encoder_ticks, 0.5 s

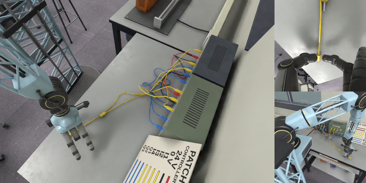R joints 53 70 14 106 -107 21 88, 499 -432 27, 3 -22 -98, 85 -51 14, 13, tips 0 -20 156, 30 121 160, 0 16 158, -30 124 158. Torso joints 851. Camera 811 -469 712, -15 44 -89, 93 37 3
2654,2848,2210,3249,832,2289,3047,13,0,-20,156,30,121,160,0,16,158,-30,124,158,851

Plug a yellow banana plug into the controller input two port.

2656,2866,2212,3238,812,2294,3062,16,0,-20,158,30,125,158,0,19,160,-30,125,156,851
